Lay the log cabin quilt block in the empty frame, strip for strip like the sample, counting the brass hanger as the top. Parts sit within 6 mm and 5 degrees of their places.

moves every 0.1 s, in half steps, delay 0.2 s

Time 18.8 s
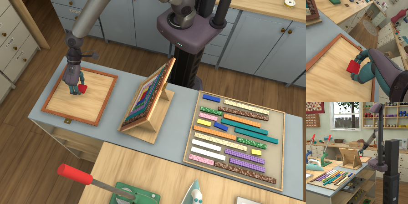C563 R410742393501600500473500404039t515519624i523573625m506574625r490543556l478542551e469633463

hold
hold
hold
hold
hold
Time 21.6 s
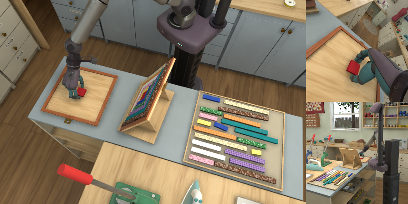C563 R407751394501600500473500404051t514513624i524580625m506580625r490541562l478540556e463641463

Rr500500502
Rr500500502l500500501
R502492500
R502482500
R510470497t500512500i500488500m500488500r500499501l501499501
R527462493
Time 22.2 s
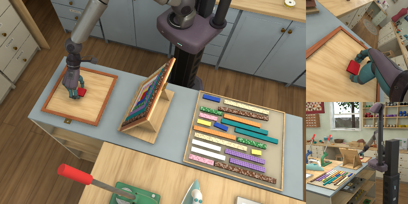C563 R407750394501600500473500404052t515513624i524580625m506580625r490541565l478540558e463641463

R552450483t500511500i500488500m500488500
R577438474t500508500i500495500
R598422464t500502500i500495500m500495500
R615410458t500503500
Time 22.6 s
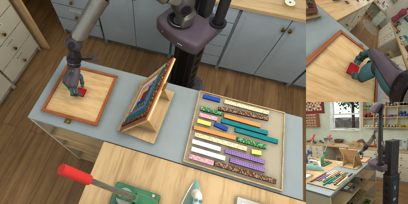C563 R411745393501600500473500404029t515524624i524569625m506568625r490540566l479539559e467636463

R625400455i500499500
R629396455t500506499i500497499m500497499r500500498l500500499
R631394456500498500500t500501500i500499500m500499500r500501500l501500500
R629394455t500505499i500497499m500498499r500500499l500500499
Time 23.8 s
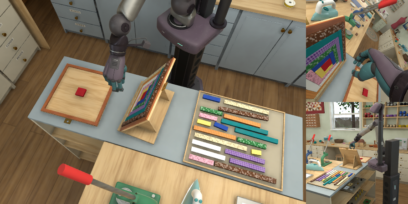C563 R470696370500600500475500403019t515530624i524564626m506564625r490540566l479539560e517603463

R631400456
R638410452500498500500
R644434451500498500500
R650470448500496500500
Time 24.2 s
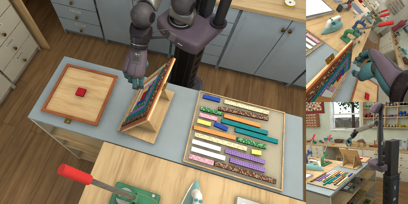C563 R491679363501600500476500403019t515530624i524564626m506564626r490540566l479539560e528601468

R650512448
R646550449
R642576451
R636592454498498500500
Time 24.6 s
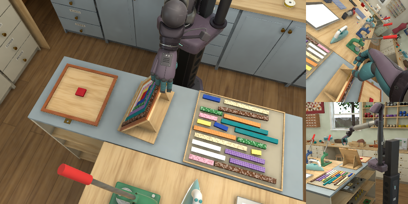C563 R515672354500600500478500402019t515530624i524564626m506564626r490540566l479539560e531601467

R631598456498496500500
R629602457
R631602458
R631602456500498500500
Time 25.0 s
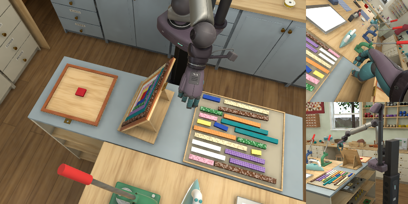C563 R538686345500600500479500402019t515530624i524564626m506564626r490540566l479539560e532603456

R631600456
R631602456498498500500
R631600456498498500500
R633598456
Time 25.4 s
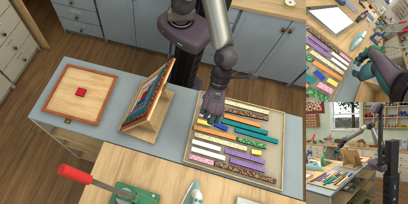C563 R559703337500600501480501402019t515530624i524564626m506564626r490540566l479539560e540609440

R633596456498498500500
R635594456
R633592456498498500500
R631588456
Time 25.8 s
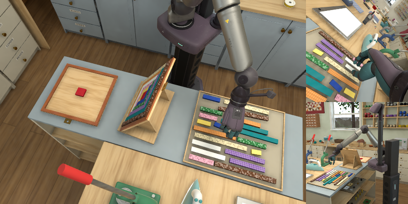C563 R581719329500600501481501402019t515530624i524564626m506564626r490540566l479539560e554620426

R621580459
R607570463
R586556471
R567542479
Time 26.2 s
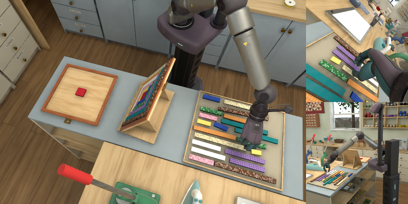C563 R603734322500600500482500402019t515530624i524564626m506564626r490540566l479539560e568636416

R544526487
R525514495
hold
hold
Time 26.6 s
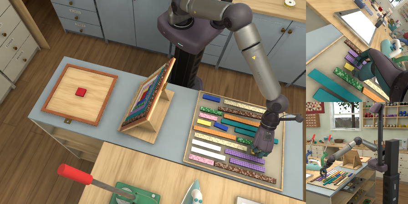C563 R615743317500600500482500402019t515530624i524564626m506564626r490540566l479539560e576649412

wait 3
R498498504
R496496504
hold
hold
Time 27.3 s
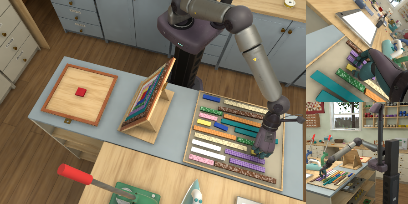C563 R616743317500600500482500402019t515530624i524564626m506564626r490540566l479539560e576650411

hold
hold
R500514502
R498528502
R498536502
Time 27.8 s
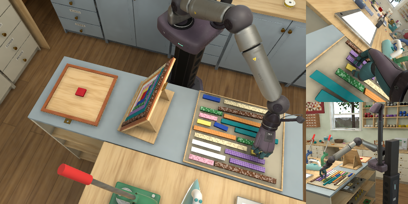C563 R616743317500600500482500402019t515530624i524564626m506564626r490540566l479539560e576649411

R498530502
hold
Rt500494501i500506500m500506500
Rt500492501i500508500m500508500
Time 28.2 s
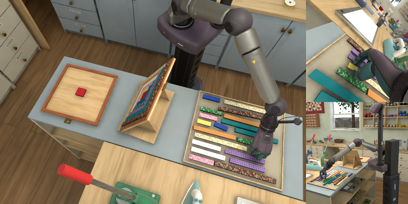C563 R616748317500600500482500402019t515530624i524564626m506564626r490540566l479539560e577652410

Rt500493500
Ri500503500
hold
Rt500499500
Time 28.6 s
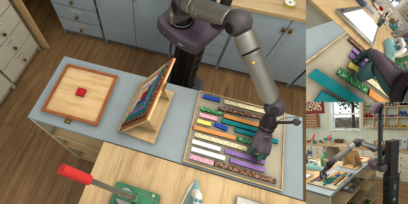C563 R616749317500600500482500402032t515524625i524571626m506571625r490540566l479539560e577653410

Rm500501500
R500500502
hold
R500504500
R500510502t500505500i500494500m500495500
hold
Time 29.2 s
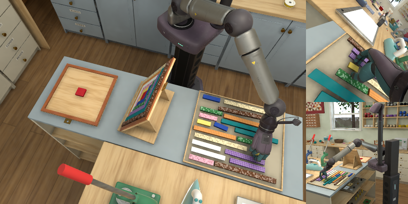C563 R616749316500600500482500402034t515522624i524572626m506571625r490540566l479539560e577653410

Ri500494500
Rt500504500i500494500m500496500
Rt500504500i500494500m500496501
Ri500494499
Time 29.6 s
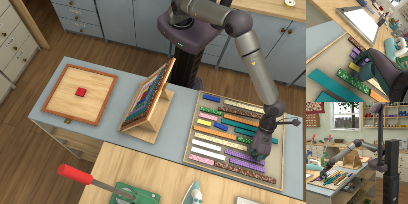C563 R616750316500600500482500402024t515526624i524566626m506566625r490540566l479539560e578654410

Rt500499500i500499499m500496500
Rt500503499i499497499m500499499
Rt501508498i499496499m500498498r500500498l500500498
Rt501513497i499494499m500497498r500500497l501500497
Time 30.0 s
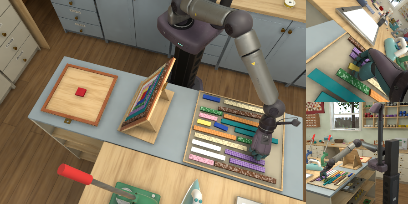C563 R616750316500600500482500402019t515528625i524561625m506562626r490540566l479539560e578654410

Rm500496498
Ri499494498r500500497l501501497
Rr500500497
Rm500495499l501500498
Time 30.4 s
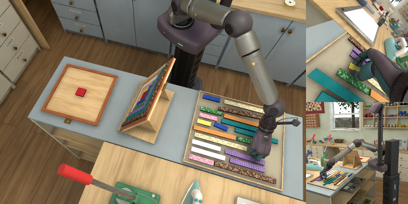C563 R616750316500600500482500402017t515529624i524561626m506562625r490540563l479539557e578654410

Rr500500497l500500498
hold
Rr500501497l500500498
R500496502
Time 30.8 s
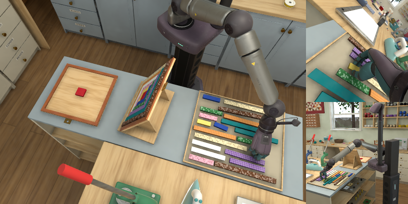C563 R616750316500600500482500402017t515529624i524561625m506562625r490540560l479540554e578654410

R500488502r500501498l500501498
R500474502
R498454502
R498442502r500501499l500501499
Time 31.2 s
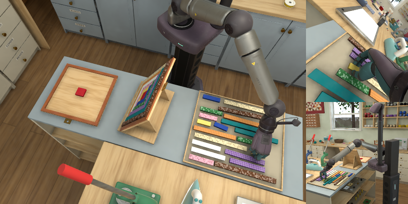C563 R616750316500600500482500402017t515529624i524561625m506562625r490541557l479540552e578654410

R500434502
R500446504
Rr499502499
hold
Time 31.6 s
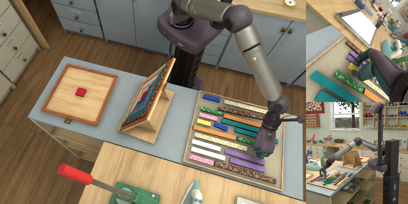C563 R616741316500600500482500402017t515529624i524561625m506561625r490542556l478541551e576649411

R498494502
hold
hold
R481484508
R458470516
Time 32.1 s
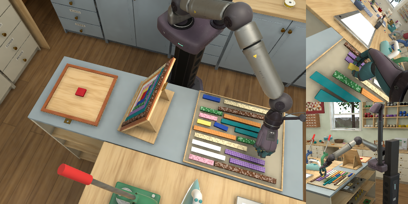C563 R616738316500600500482500402017t515529624i524561625m506561625r490543556l478541551e575647412

R425448526
R400432536498500500500
R379416541
R366408546496500500500
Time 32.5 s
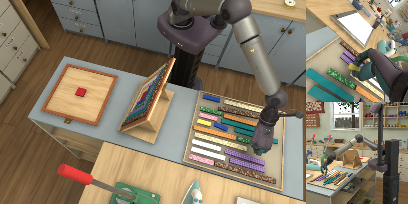C563 R608733319500600500482500402016t515529624i524561625m506561625r490543556l478541551e572641414

R360402549
R358400551496500500500
R358398551496500500500
R358396549494500497500
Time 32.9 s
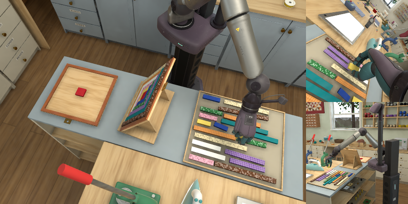C563 R587718326501600497482497402016t515529624i524561625m506561625r490543556l478541551e560624424

R358396549
R358396549494500497500
R360396549494498499500
R360394549494500499500
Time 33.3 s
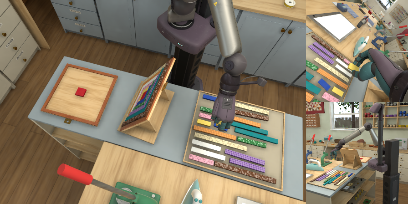C563 R563701333502600494482495402016t515529624i524561625m506561625r490543556l478541551e545611438

R360396551494500499500t502512497i500495499m499495498
R358398551494500499500
R356404553494500499500
R351410555492502499500
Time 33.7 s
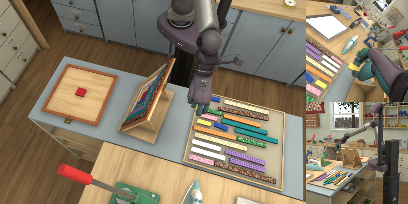C563 R540685341503600490482491402016t515530624i524561626m506561625r490543556l478541551e534604454

R347428562492502499500
R342452566492502501500
R342488572494502501500
R345522574494504501500
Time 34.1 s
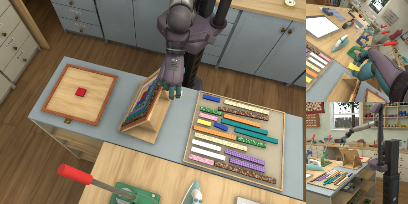C563 R516671349503599486481487403016t516530624i524561626m506561625r490543556l478541551e530601467

R351554575494504503500
R357578575494506503500
R363594574493506505500
R367602574493506505500
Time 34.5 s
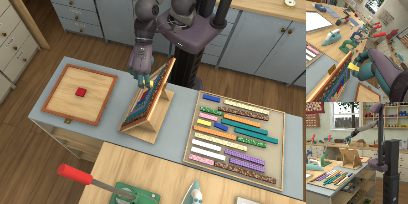C563 R490675361502598483479483404016t516530624i524561626m506561625r490543556l478541551e529600472

R372608573493506505500
R374610571493506505500
R376612571493508505500
R376612571493508505500
